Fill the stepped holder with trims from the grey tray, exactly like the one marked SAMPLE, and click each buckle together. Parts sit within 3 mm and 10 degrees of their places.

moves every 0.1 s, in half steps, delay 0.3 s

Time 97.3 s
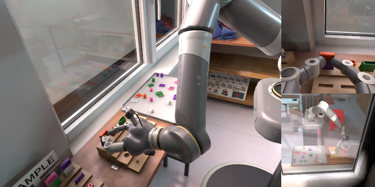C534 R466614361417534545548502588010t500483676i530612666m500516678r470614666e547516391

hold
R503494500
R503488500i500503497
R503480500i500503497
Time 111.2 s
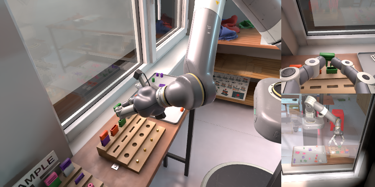C534 R475600376422542546553503585010t500483676i530613667m500516679r470610667e563505414

R493532490e468530483
R499526498501498502500
R503514500
hold
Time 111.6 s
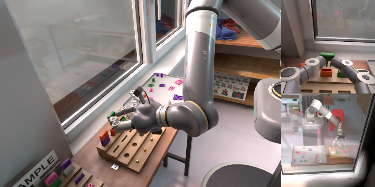C534 R473605372418534547550501587010t500483676i530613667m500516679r470610667e553512406

hold
R500500503
hold
R500502503
R498504501502500499500
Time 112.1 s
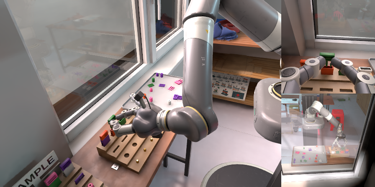C534 R473607372418534546549501587010t500483676i530613667m500516679r470610667e552513406

hold
R500502500
hold
R501502502
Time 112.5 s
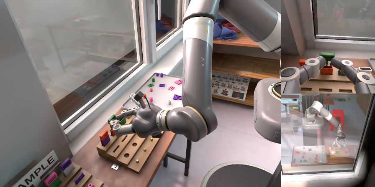C534 R473608372418534546549500587010t500483676i530613667m500516679r470610667e552514406

hold
R500500500
hold
hold
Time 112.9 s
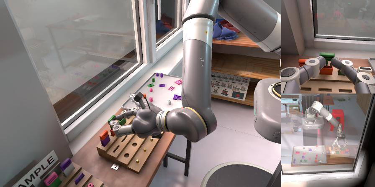C534 R473608372418534547549500587010t500483676i530613667m500516679r470610667e551514406

R502500499500500503500
R503502500
R501504502
R500506500
R500506500
R500504500
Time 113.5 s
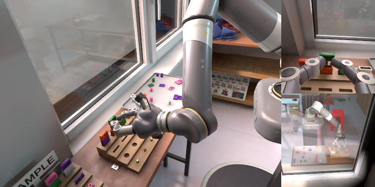C534 R473608372418533546549501587010t500483676i530613667m500516679r470610667e551514406

R500502500
hold
hold
R500502500
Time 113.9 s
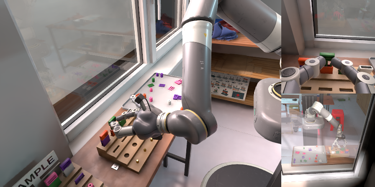C534 R473609372418533546549501587010t500483676i530613667m500516679r470610667e550515406

hold
R500504500
R500506500
R500508500
R501508502
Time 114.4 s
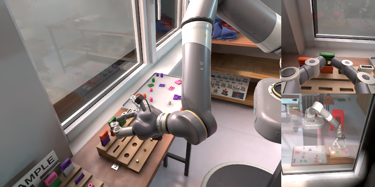C534 R473610372418533546549501587010t500483676i530613667m500516679r470610667e550515405

R501506502
R500506500
R500508500
R500508500
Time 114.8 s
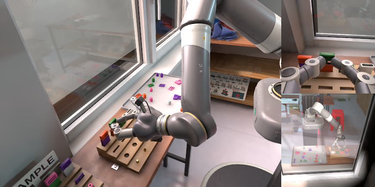C534 R473612372418533546549501587010t500483676i530613667m500516679r470610667e549517405

R501506502
R501506502
hold
hold
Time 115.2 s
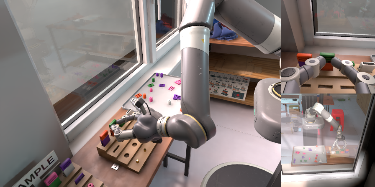C534 R473613372418533546549501587010t500483676i530613667m500516679r470610667e548518405

hold
R500500500i500505496m500495498r500501500
Rt500500499m500498499r500506497e497504507
Rt500497499m500502499r500512492
Rt500496500i500511490m500503500r500512491
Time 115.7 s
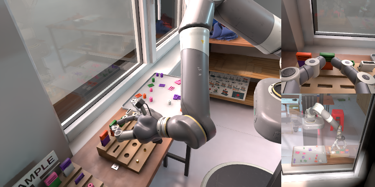C534 R473614373418533546549501587010t500483676i530613667m500516679r470611667e548518405

hold
Rt500498500m500502500
R500496500i500509492
R502490499i500505496
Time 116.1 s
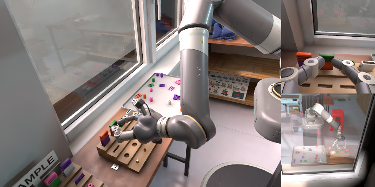C534 R473614372418533546549501587015t500480676i530618663m500518678r470623658e548519406

R503482498i500505496
R502476499
R498476501t500502499i500500499m500498499
R495482503t500503499i500498502m500496499r500497502
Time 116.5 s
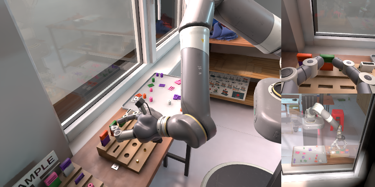C534 R473612372418533546549501587017t500479676i530624658m500519678r470624657e549517405

R492490506t500504500i500502498m500496500r500500499
R489496505r500501499
R492500503t500503501m500497501
R497504500t500504500i500503497m500496500
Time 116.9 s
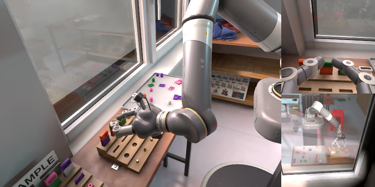C534 R472608373418533546549501587012t500481675i530621660m500516677r470622659e551514406

R500504500t500504500m500496500
R500502500t500505500m500495500
Rt500504500m500496500
Rt500504500m500495500
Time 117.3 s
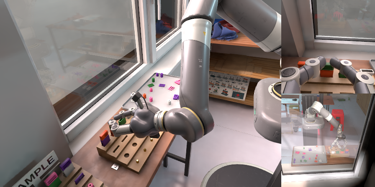C534 R471608373418533546549501587004t500485676i530622660m500512678r470625657e551514406

Rt500501499i500503497m500498499
R500502500t500503499i500500499m500495498r500496504
R501504502t500503499i500498501m500495498r500494505e497506507
Ri500498501r500493506
R500502500i500500499r500495504
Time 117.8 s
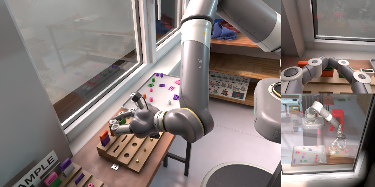C534 R471608373418533546549501587000t500488676i530621660m500509678r470625657e551515406

R502502499i500502498r500495504
R502504499r500496503
R500504500i500504497r500496503
hold
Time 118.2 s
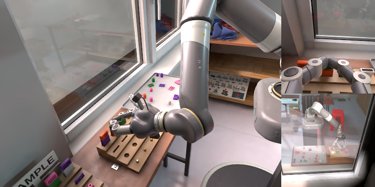C534 R471609373418533546549501587000t500488676i530613667m500508678r470617663e550516407

R500504500r500498501
hold
R501506502r500498501
Rr500498501
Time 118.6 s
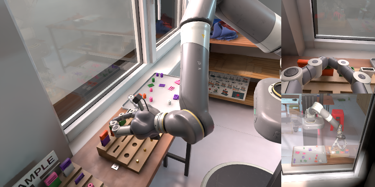C534 R471610373418533546549501587000t500488676i530613666m500508678r470614666e550516406

R501508502
R500510500
R500510500
R498512501
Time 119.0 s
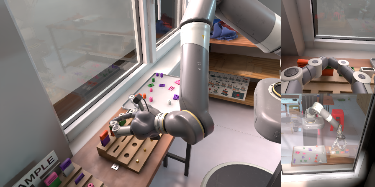C534 R471610373417532546549501587000t500489676i530614666m500508678r470611667e550516406

R498512501499500496500
hold
R501512502
hold
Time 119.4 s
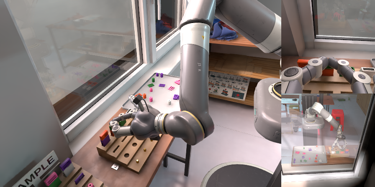C534 R471610373417532546549501587000t500489675i530614666m500508678r470610668e549517406

hold
R501504502
R503496500i500503497
R503488500t500500499i500505496m500498499r500504498
R503478498t500498500i500509492m500502500r500510493
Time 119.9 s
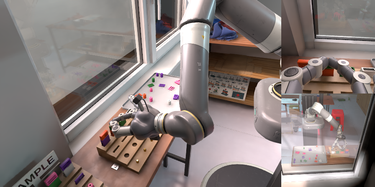C534 R471610373417532546549501587000t500489676i530614666m500508678r470610668e550516406

R508476497t500489500i500510492m500512500r500513490e512484503
R509476496i500509492e512486503
R506486498i500508493
Ri500505496
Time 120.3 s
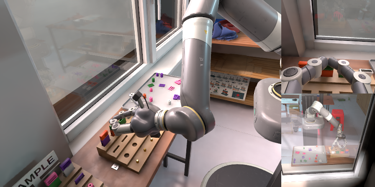C534 R472606373418533546549500587002t500486676i530618663m500511678r470619662e552513407

Ri500504496
Ri500501499
R501496502
R503482505
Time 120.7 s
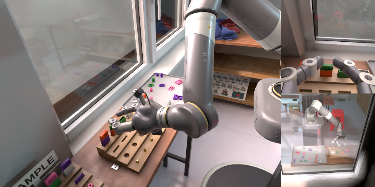C534 R473604372418534546549500587019t500478676i530624658m500520678r470624658e554512407

R508468511501498494500
R521474529501492484500
R532486548502488479500
R536492558503486476500
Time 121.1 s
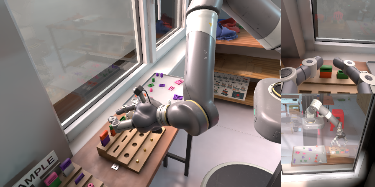C534 R474601373418535546549499587019t500478676i530625657m500520678r470624657e557508408

R538494554501486474500
R539494551501486474500
R537494552503486476500
R535494552503488476500e588472533
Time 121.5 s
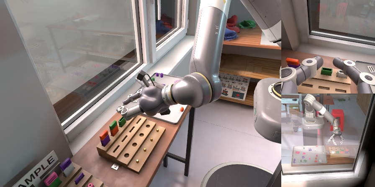C534 R482599384421548539539490592019t500478676i530624657m500520678r470624657e575498419

R535494549500488476500e584480531
R535494549501488477500e583482527
R536494553503486476500e579490525
R537496555501486474500e577496528
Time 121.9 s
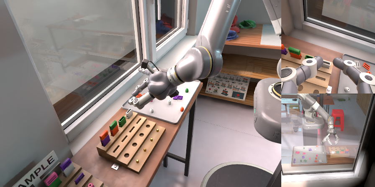C534 R490598395428562532527483595019t500478676i530624657m500520678r470624657e595491426

R539494558501486474500e572504535
R541494561503486473500e566516544
R540494562503486470500e559528551
R540494562502484469500
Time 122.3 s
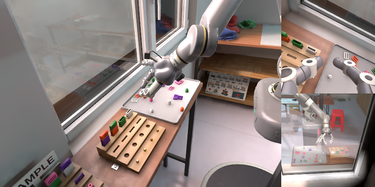C534 R501597409439575525511477597019t500478676i530624657m500520678r470624657e612490432

R539500561502484469500
R539508561503484470500
R537516562503484470500
R537522565502484469500
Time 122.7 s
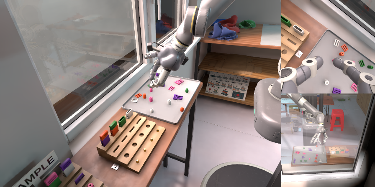C534 R509596421452586520496475597019t500478676i530624657m500520678r470624657e624497444

R535526566504484468500
R535526566504486468500
R535524563504486468500
R537524562503484470500e486524522
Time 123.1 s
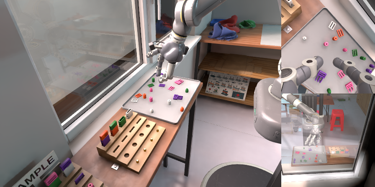C534 R518600435470594517478476595019t500478676i530624657m500520678r470624657e628505452

R537524565503484470500e486522522
R537524565505486469500e480518514
R535524563505486469500e477514512
R535526563505484469500e475514510
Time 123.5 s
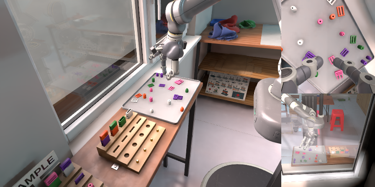C534 R526605449490598516462482591019t500478676i530624657m500520678r470624657e626510457

R537526565505484469500e474514511
R535524563503484470500
R530530555504488475500
R521542539504492482500
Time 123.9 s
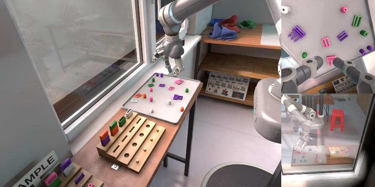C534 R535611463510598518448490585019t500478676i530624657m500520678r470624657e622514460

R511546522503494490500
R505540507502498496500
R500526500e493518510
hold
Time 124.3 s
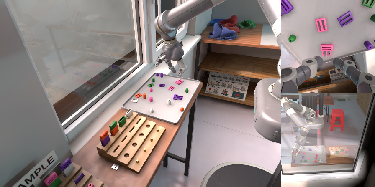C534 R540619472522595520441497580019t500478676i530624657m500520678r470624657e617519463

hold
hold
hold
R502506499
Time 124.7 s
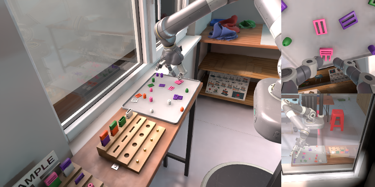C534 R540623472523595521441496580019t500478676i530624657m500520678r470624657e616521465

R504512499
R504514499
R503514500
R500514500500498500500
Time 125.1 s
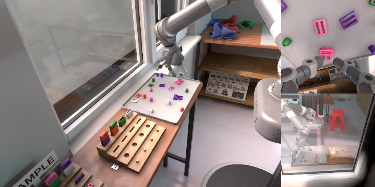C534 R541624472522595521441496580019t500478676i530624657m500520678r470624657e617522465

R500514500
R500512500
R500508500
R500504500
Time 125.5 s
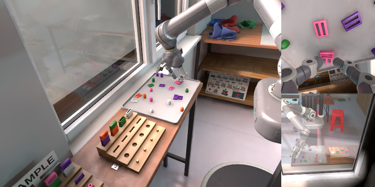C534 R541627472522595521440496580019t500478676i530624657m500520678r470624657e616523466

hold
hold
Rt500504500m500496500
Rt500505500m500495500
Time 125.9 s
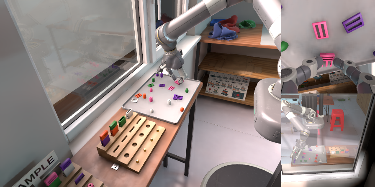C534 R541628472522595521440496580019t500478676i530624657m500520678r470624657e616524466

Rm500495500
Rt500505500m500495500
Rt500505500m500495500
Rt500501500m500497499
Rt500502499i500497503m500495498r500496504
Ri500494505m500495497r500493506
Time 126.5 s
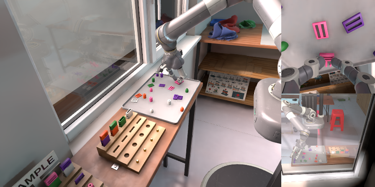C534 R541628472522595521440496580010t500482676i530624657m500516679r470624657e616524466

Ri500494505r500493506
Ri500495504
Ri500495504r500496503
Ri500495504
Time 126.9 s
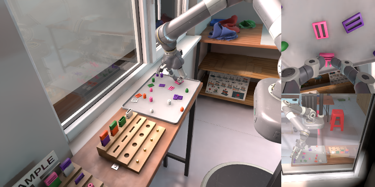C534 R541628472522595521440496580010t500482676i530619662m500515678r470618663e616524466

R502490499
R502476499r500497502
R499458498
R497448495500502503500e514474485
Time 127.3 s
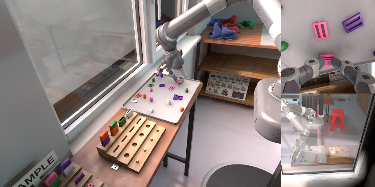C534 R541627472522595521440496580010t500482676i530614666m500515678r470615665e616523466

R486452478498508511500r500497502e521476488
R478462459497512520500e524478485
R472470451497514524500e525480487
R471476449497514524500e525486490
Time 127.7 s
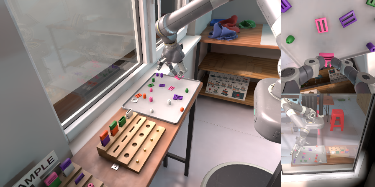C534 R540617470519596520442494582010t500482676i530614666m500515678r470613667e619518463

R473480453497514524500e524488493
R472482454497514527500
R472482451497514527500
R474484450497514527500
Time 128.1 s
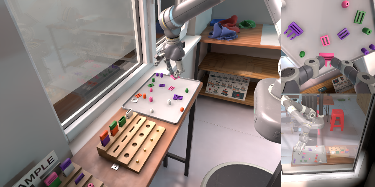C534 R533612459503598518453485587010t500482676i530614666m500515678r470611668e624514460

R475482449497512527500
R475480449496512525500
R472480451496514525500
R471480452497514527500e509488489
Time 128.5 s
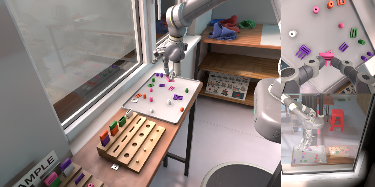C534 R527608448484597517467478592010t500482676i530614666m500515678r470611668e629510457

R472480451497514527500e509488489
R473482448497512527500
R473484448499512526500
R472484447496514525500
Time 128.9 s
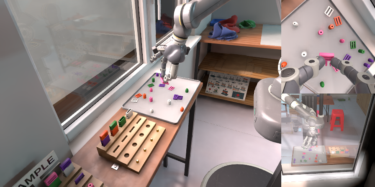C534 R520603437468593518482475595010t500482676i530614666m500515678r470611668e630507454

R468488449497514527500
R466496453497512527500e475474469
R466500453497512527500e466476470
R466500453497514527500e457476467
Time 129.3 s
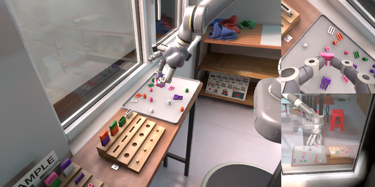C534 R513600425452585521497474597010t500482676i530614666m500515678r470611668e628500446

R466500453499514526500e449478467
R465502454499514526500e442486470
R465502454499514526500e435492475
R465500454497514527500e429498477
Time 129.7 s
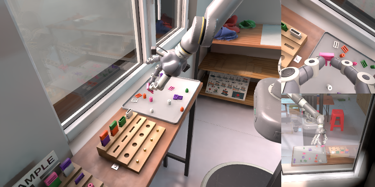C534 R504600415439575526512477596010t500482676i530614666m500515678r470611668e618494439

R465500454497514527500e423504479
R466502456499514526500e413518489
R466504456499512526500e408526485
R466504453499512526500e407524473
